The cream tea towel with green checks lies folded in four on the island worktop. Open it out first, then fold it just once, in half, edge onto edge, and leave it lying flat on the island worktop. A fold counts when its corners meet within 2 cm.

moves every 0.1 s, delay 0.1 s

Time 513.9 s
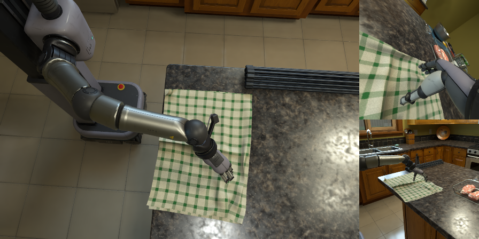C571 R529702280505600500572496431081t513491604i518587605m503588605r490588602e437657316

R461507462e466511474
R470513471500499500500
R479517480
R489516490
R495513496
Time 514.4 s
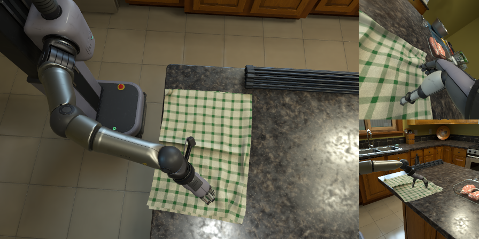C571 R515705265505600501575496434081t513491604i518587605m503588605r490588602e424660306

hold
R499504500
hold
R499500501
hold
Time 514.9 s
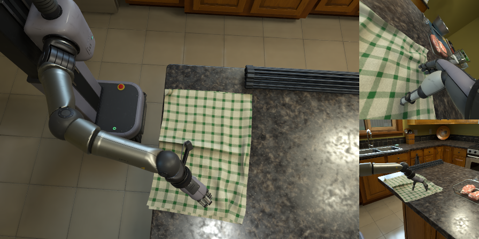C571 R514709264505600501575496434081t513491604i518587605m503588605r490588602e423661305

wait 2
R499501501
R499503501
R500504501
R500504501
R500504501
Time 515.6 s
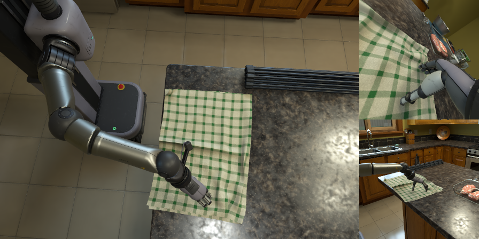C571 R513710264505600501575496434081t513491604i518587605m503588605r490588602e423662305

R499504501
R499504501
R499504501
R500499501
hold
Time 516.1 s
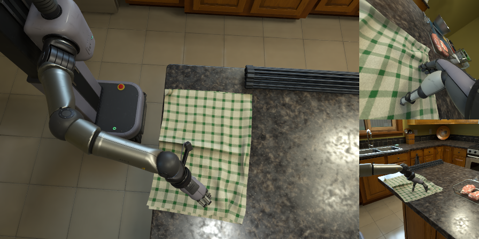C571 R513711264505600501575497434081t513491604i518587605m503588605r490588602e423662305

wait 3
Rt499501500
hold
R502500499499499500500
R504500498
R507500496499497500500
R510501494500496500500t500502500
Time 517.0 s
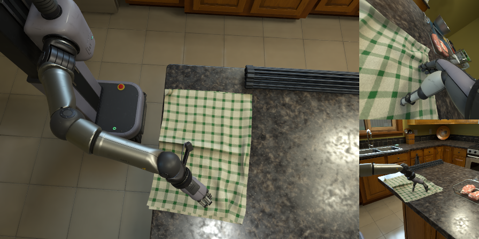C571 R514711264505600500575497434081t512491603i518587605m503588605r490588602e424662305

R511501493500496499500
R512501493499496499500
R510500494499497499500t501503500
R508501496499497500500t501503500
R505501497t501504501
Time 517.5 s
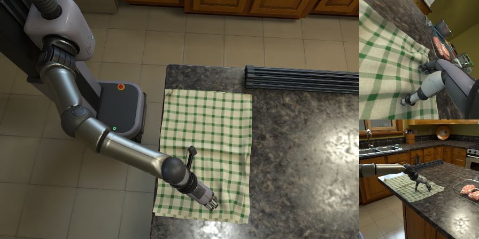C571 R518711261505600500579496439081t512491603i518587605m503588605r490588602e430665307

hold
hold
hold
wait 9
Rt499504500
hold
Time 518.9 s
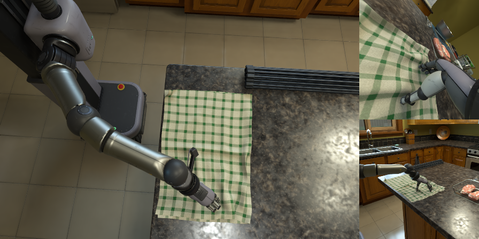C571 R520711260505600500580496440081t513492603i518587605m503588605r490588602e432666308

hold
hold
Rt500503501
Rt500502501
hold
R500501501
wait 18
Rt501502500
hold
hold
hold
hold
hold
hold
hold
hold
hold
hold
hold
hold
hold
hold
hold
hold
R499493503
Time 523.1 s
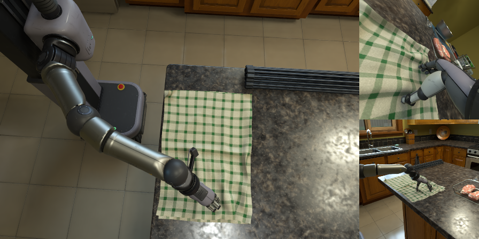C571 R520711260505600500580496440081t513494603i518587605m503588605r490588602e432666308

R498485506
R494478517500501499500
R490476530500502500500t500497501
R486480545501503500500t499496500
R484486555501503500500
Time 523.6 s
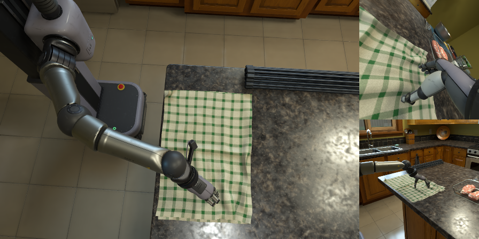C571 R518705266505600500579496439081t513494604i518587605m503588605r490588602e428661308

R483491560501503500500e470482495
R483494562501503501500e475485497
R483494563502504501500e480486500
R483494564502504501500e485485503
R483494564e489485505
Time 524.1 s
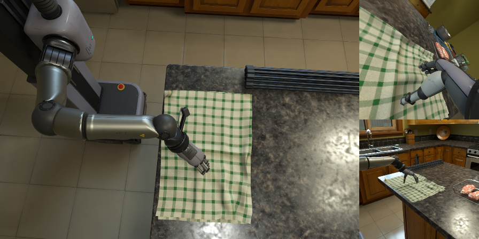C571 R511701291505600502576497435081t513491603i518587605m503588605r490588602e416653306

R483494563501503501500e492484507
R483495563501504501500
R483495563502504501500
R482499562
R480503561501502500500e502484513
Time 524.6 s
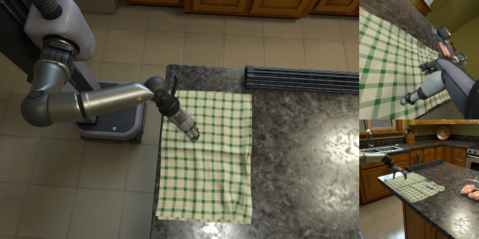C571 R504699317504600503572499431081t513491603i518587605m503588605r490588602e413645310

R478508560e504485513
R477511559e506486515
R477513558e509485517
R477514555e511486518
R479514545
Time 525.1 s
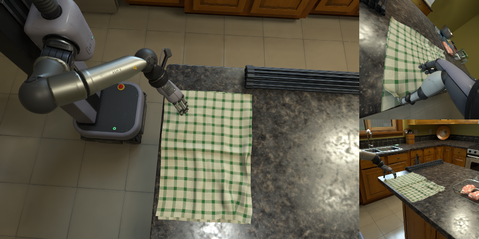C571 R495703341505600503571499430081t513491603i518587605m503588605r490588602e415639316

R482514534
R485512524
R487511517
R489508514
R489505513
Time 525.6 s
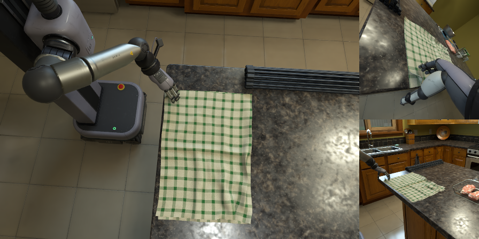C571 R489709354505600503571499430081t513491603i518587605m503588605r490588602e418635321

R489503513
R489501512
R489501512
R490500511
R491500510
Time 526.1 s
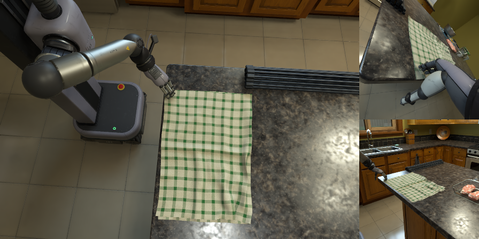C571 R484710358504600504571499430081t513491603i518587605m503588605r490588602e419633323

R493500508
hold
hold
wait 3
R500501501
R500502501
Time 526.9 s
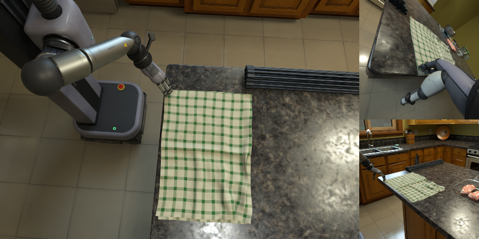C571 R482710361504600504572499430081t513491603i518587605m503588605r490588602e419632325

R500503501
R500503501
R500503501
R500503501
hold
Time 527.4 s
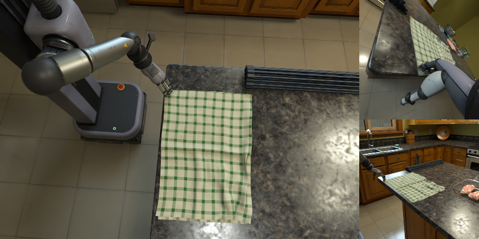C571 R482711361505600503571499430081t513491603i518587605m503588605r490588602e419632325

hold
R500502501
Rm501499501
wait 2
R500499501
R500497501m500498501
R500494501e497503495
R500489502e496505492
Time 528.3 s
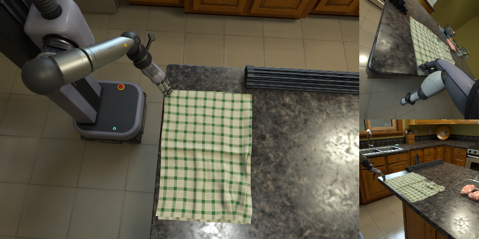C571 R482710361505600503571499430081t513491603i518587605m504588605r490588602e419632325

R498481504e495506489
R496476506m500501500e495507488
R495476507e496506490
R495480506e497505492
R497487504
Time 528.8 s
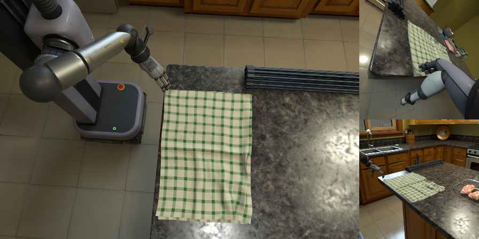C571 R481703362505600504571499430081t513491603i518587605m504587606r490588602e417634321

R499493503
hold
hold
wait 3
R499503501e502504497
R499508501e505508495
